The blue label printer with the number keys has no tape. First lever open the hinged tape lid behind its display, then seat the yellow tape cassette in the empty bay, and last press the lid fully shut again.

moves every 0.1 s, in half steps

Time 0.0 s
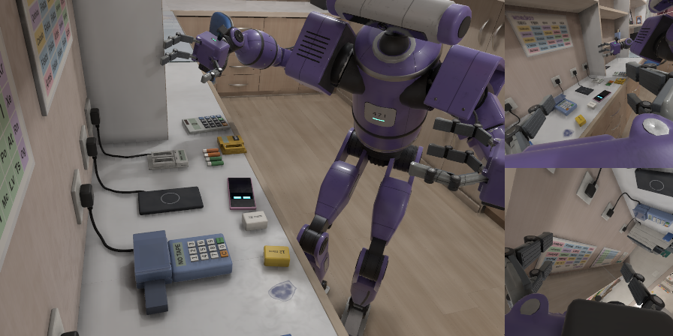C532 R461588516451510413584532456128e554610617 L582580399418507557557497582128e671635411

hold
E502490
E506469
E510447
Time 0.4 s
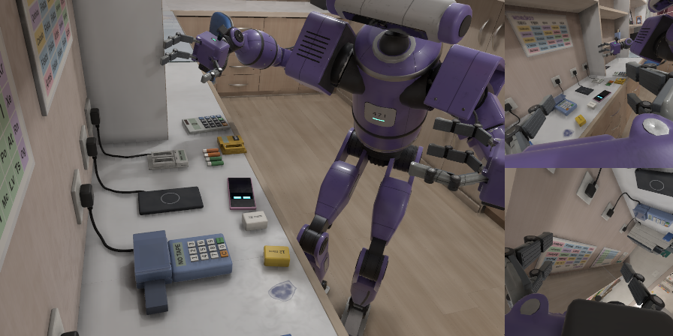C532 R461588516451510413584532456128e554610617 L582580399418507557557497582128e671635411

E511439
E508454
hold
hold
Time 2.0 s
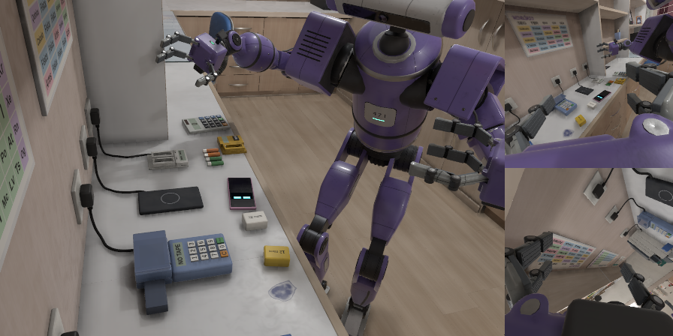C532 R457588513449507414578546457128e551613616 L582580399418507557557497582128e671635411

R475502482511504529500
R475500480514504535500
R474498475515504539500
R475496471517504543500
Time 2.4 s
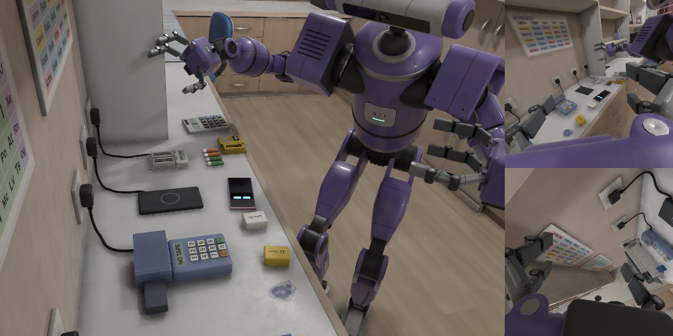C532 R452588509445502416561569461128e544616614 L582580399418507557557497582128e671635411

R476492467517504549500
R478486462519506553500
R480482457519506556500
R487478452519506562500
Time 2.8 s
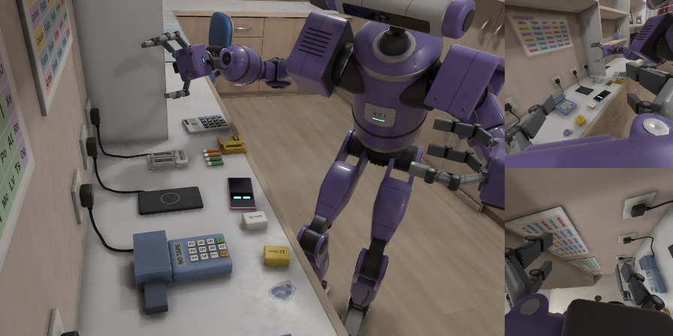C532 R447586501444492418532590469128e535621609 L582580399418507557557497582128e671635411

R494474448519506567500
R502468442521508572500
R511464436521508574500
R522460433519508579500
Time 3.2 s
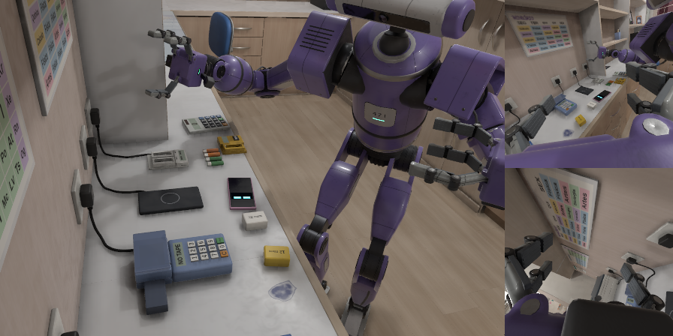C532 R447579489449475418478596484128e523627601 L582580399418507557557497582128e671635411

R535458431518508586500
R547458426517508590500
R561460423516510591500
R574462424510510594500e446512449
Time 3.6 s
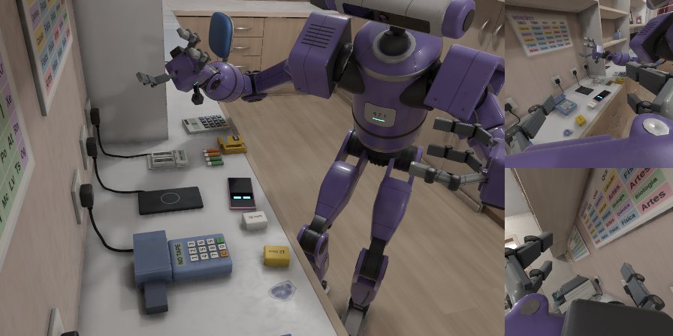C532 R455570473467457416421562499128e511629592 L582580399418507557557497582128e671635411

R587468425509508599500e445506451
R598480425506508602500e443498452
R607490427503508605500e445492451
R611502431499506606500e446488452
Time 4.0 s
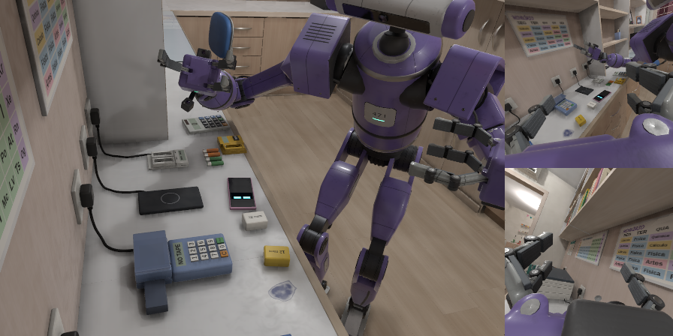C532 R479564454504447415403478509128e499630580 L582580399418507557557497582128e671635411

R614518437498506608500e449484452
R613534441493504609500e449480452
R609548446491500609500e450474453
R600562452491498609500e453472453
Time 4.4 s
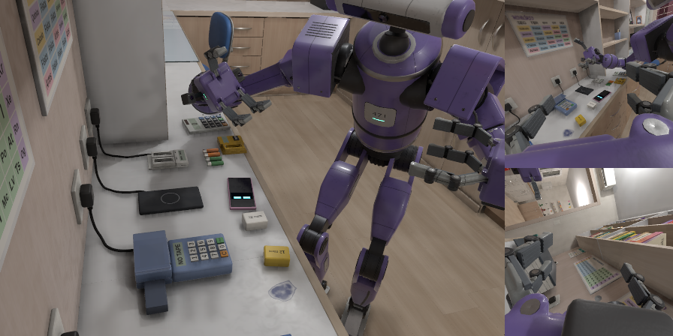C532 R504571441541461418453414517128e488627569 L582580399418507557557497582128e671635411

R592574460488496609500e456470456
R582586468485492607500e460468457
R570592472485488604500e463466460
R553596479486486602500e466466460
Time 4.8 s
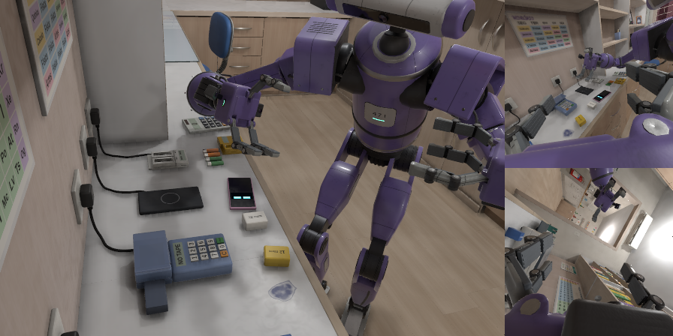C532 R523589433564496423530409530128e480622559 L582580399418507557557497582128e671635411

R533598482486484599500e469466463
R514596485486482597500e471464464
R497590486489482594500e471462467
R481584488489482591500e475462468
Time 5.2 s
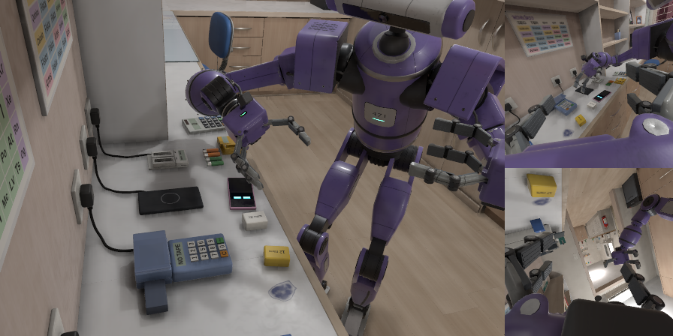C532 R527611429562536430578457546128e474615551 L582580399418507557557497582128e671635411

R467574488490480587500e478462471
R456562489493482581500e481464474
R446552490494484577500e484466476
R442542492497484574500e485468478
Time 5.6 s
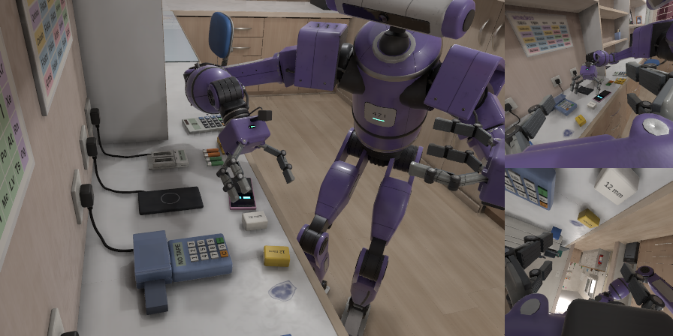C532 R518625426539563433579513559128e470608546 L582580399418507557557497582128e671635411

R437530491498484569500e487468479
R437520491498486564500e488470483
R439512492499488557500e490474485
R443504493500490552500e491478486
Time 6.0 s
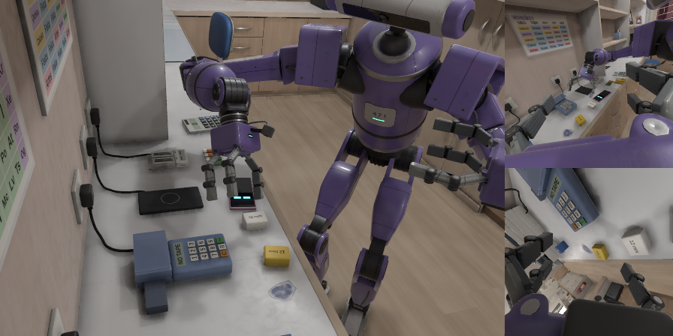C532 R504630424512575435556549567128e467602542 L582580399418507557557497582128e671635411

R446500493500492547500e494480489
R452496496501494542500e494482492
R458494498503496535500e495484490
R465492497502496530500e496488493
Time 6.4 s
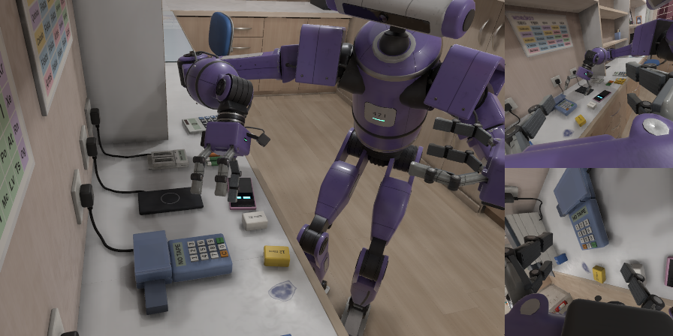C532 R493630423491576435533564570128e466598540 L582580399418507557557497582128e671635411

R470492497502496524500e496488496
R477494498501498517500e498492496
R486496500500498511500e500500500
R492498500500500508500
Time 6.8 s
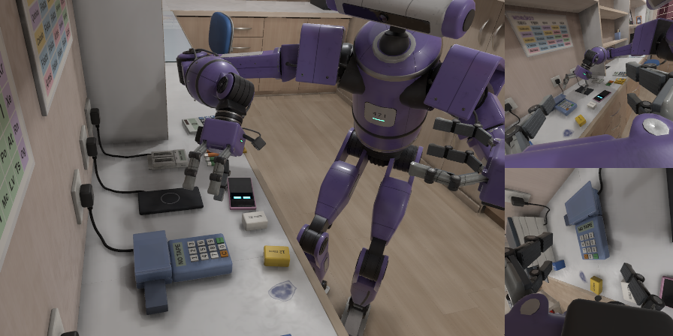C532 R488628423482574435521567571128e466596539 L582580399418507557557497582128e671635411

R497500500500500503500
hold
hold
R497500500500500500460
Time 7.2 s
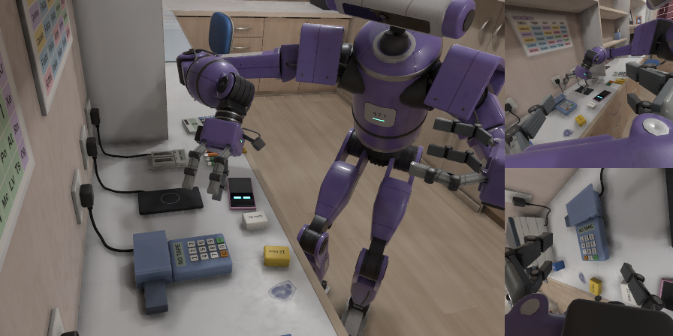C532 R487628423481574435520567571128e466596539 L582580399418507557557497582128e671635411

R480506495496500502460
R456512489492500503460
R427516481486500503500
R411522474483500503500
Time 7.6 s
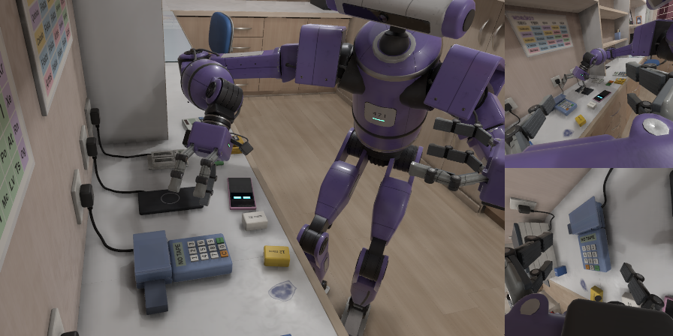C532 R480630421480571432519571568127e467597543 L582580399418507557557497582128e671635411

R417530471485500505460
R433534470490502505470
R452528466
R468518464497500500500
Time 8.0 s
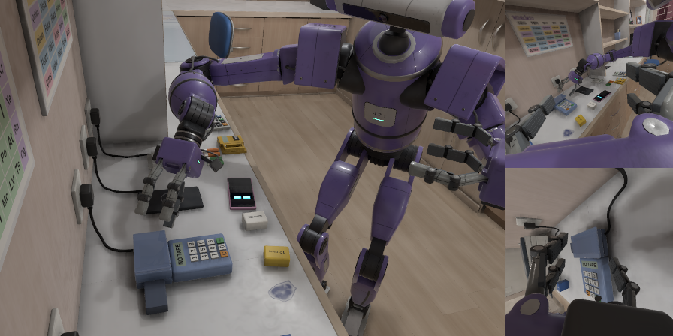C532 R462637413479564426518577562085e468603542 L582580399418507557557497582128e671635411

R479508470
R487498476
R494480486
R494464495
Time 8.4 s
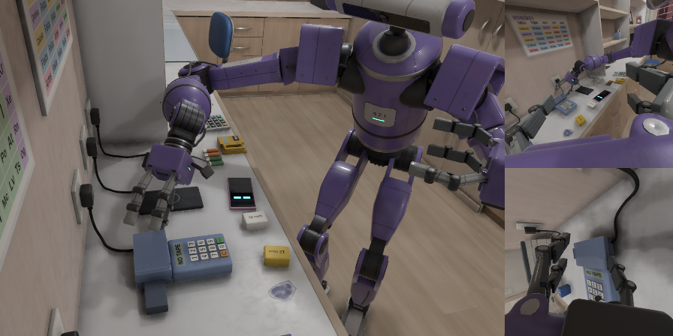C532 R459637408479564426518577561080e467605538 L582580399418507557557497582128e671635411

R486454495
R477456492
R467464491
R461472488
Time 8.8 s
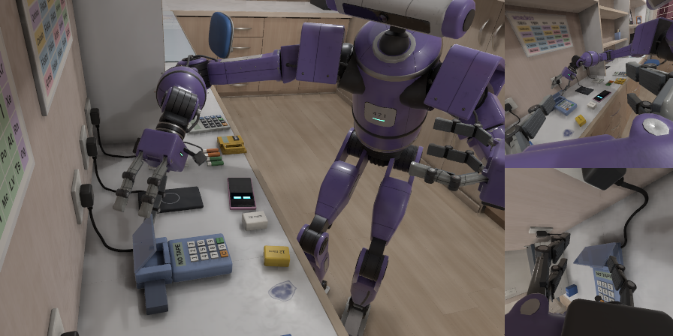C532 R454627407479564426518577561080e466600536 L582580399418507557557497582128e671635411

R464484488
R473492491
R486498495
R496500499
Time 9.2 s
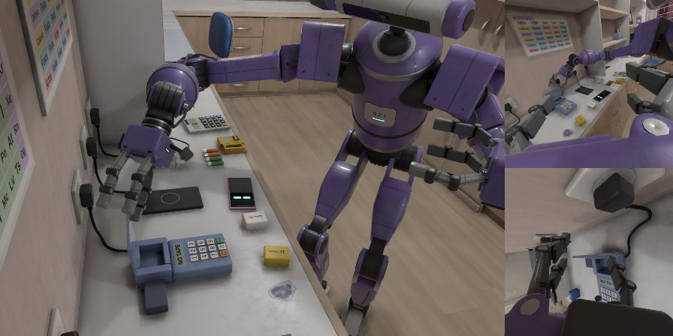C532 R448625405479564426518577561080e465599534 L582580399418507557557497582128e671635411

hold
hold
R510496504500500500494
R522492509
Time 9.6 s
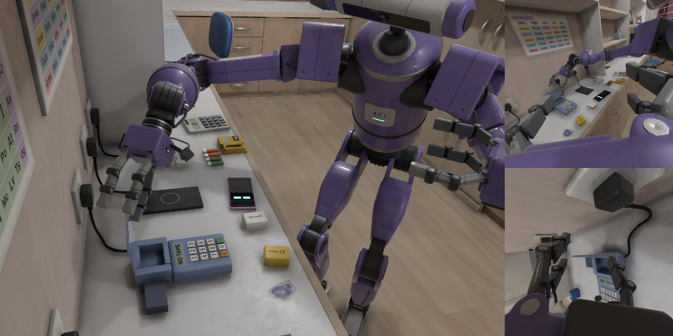C532 R449625405479564426518577561080e465598534 L582580399418507557557497582128e671635411

R536490512503494503500
R550490514506488505504
R561494514510480507500
R567498511513470510500
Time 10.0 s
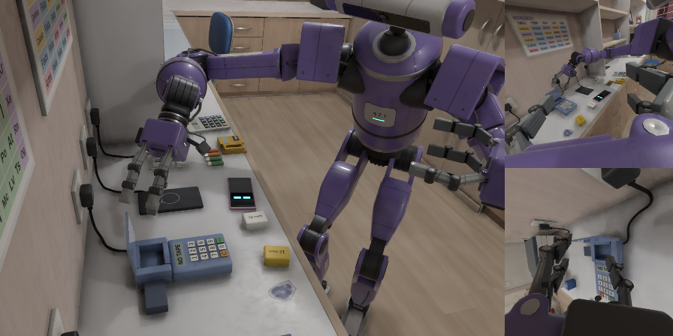C532 R460623408483566427509575566074e465595536 L582580399418507557557497582128e671635411

R569504505519462512500
R567508502522458515500
R566510499522454515500
R568510501522454515500
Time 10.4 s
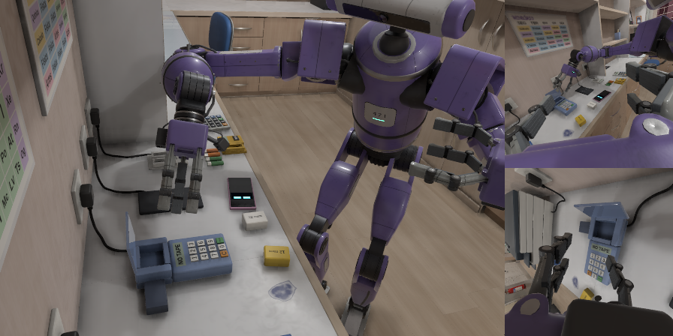C532 R475624409497575434479564574074e464592532 L582580399418507557557497582128e671635411

R565510501522454515500
R565512501522454515500
R565512501520456514500
R565510501520456514500
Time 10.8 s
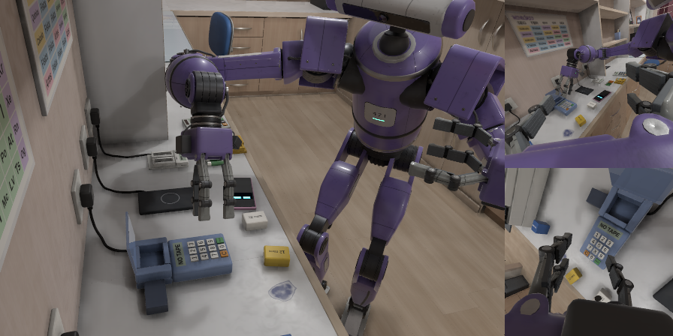C532 R488627409507584447450549571074e464593521 L582580399418507557557497582128e671635411

R564510502522456515500
R565510501520456516500
R565510501520454516500
R564512502522454515500
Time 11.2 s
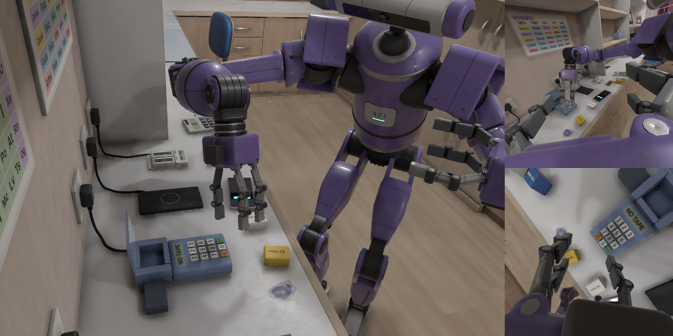C532 R504629410512593466420529552074e466594506 L582580399418507557557497582128e671635411

R562514504522456515500
R561518502522456515500
R557524501520456516500
R554528501520458516500
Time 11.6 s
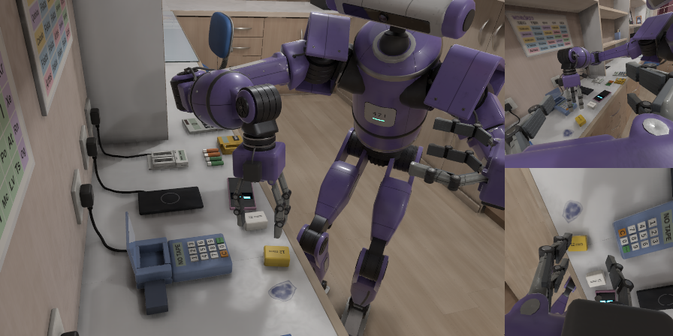C532 R517633411508599486404511524074e471595489 L582580399418507557557497582128e671635411

R545530501517462514500e526494440
R535528500514468511500e518482454
R523520502512478508500e515488467
R516512501507486504500e511498480
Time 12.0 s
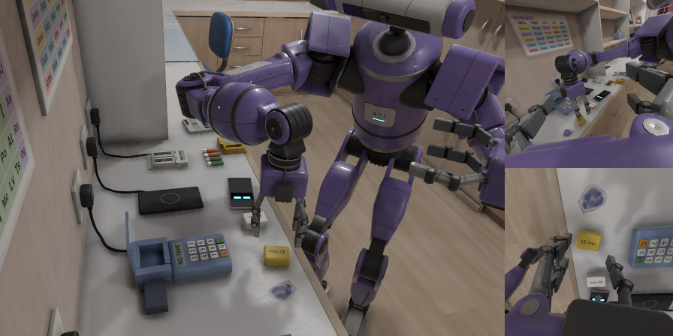C532 R525639411501600499400501500074e476593478 L582580399418507557557497582128e671635411

hold
R503502500500498500500
hold
R500500500
hold
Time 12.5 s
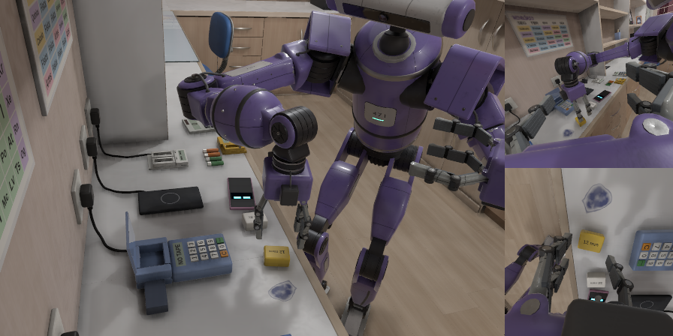C532 R526640411500600500400500497074e477594477 L582580399418507557557497582128e671635411

R500508500
R500518500
R499528499500502500500
R498534496
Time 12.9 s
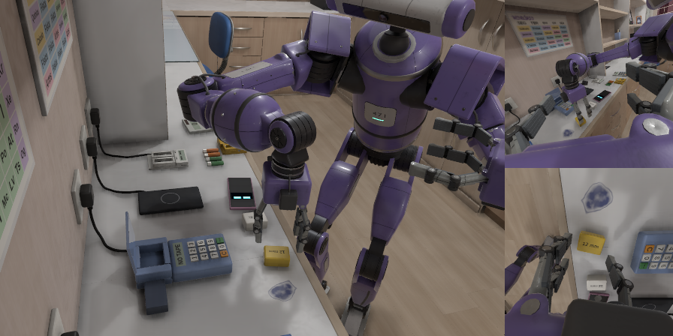C532 R526643411500600500400500498074e477595478 L582580399418507557557497582128e671635411

R500530497
R500522500
R500510500
hold
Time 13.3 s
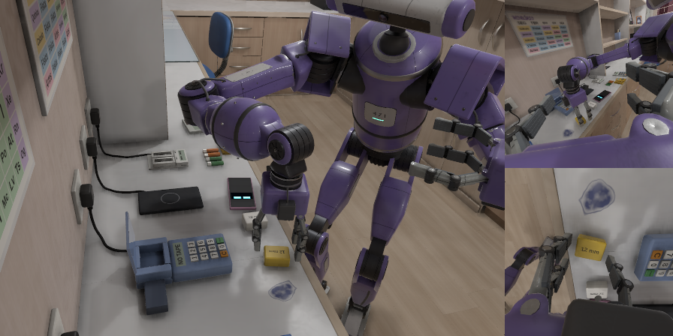C532 R526648410500600500400500498074e477598478 L582580399418507557557497582128e671635411

hold
R500500500500500500472
hold
hold
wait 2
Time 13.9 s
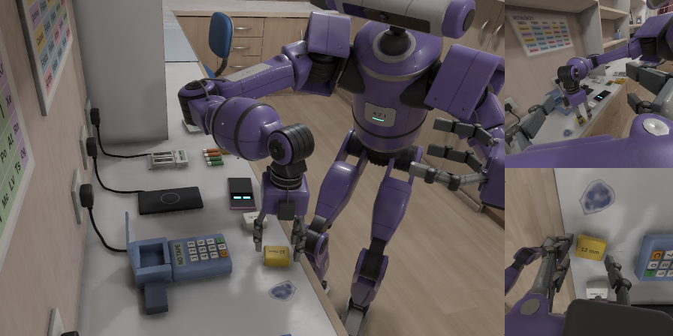C532 R526648410500600500400500498062e477598478 L582580399418507557557497582128e671635411

hold
hold
hold
R500498500
R500490500
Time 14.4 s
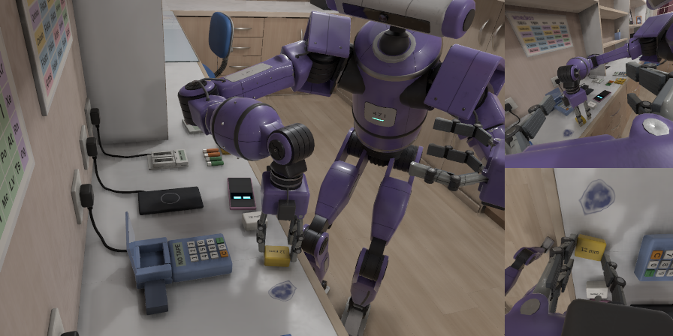C532 R526648410500600500400500498054e477598478 L582580399418507557557497582128e671635411

R499478499
R493462499500508500500
R483448498500516500500
R467444494500528500500e489448503
